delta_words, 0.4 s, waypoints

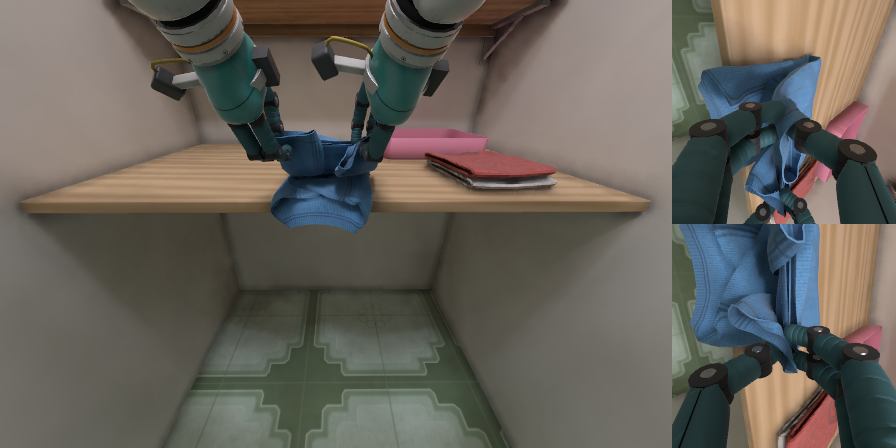R 42 54 353, -15 67 72, 0 -73 68, 0, tips 0 -6 143, 12 8 145, -12 8 145. L -84 53 352, 14 68 72, 0 -73 68, 0, tips 0 5 144, 12 -7 145, -12 -9 146. Base. Head 2 28. Camera 950, 0 47 88, 100 0 0

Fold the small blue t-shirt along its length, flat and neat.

R right 1 up 10 tipaway 0t500507497i500493497m500493497 L up 9 away 1 tipaway 0t500491496i500506498m500508497 B500500500 E500500
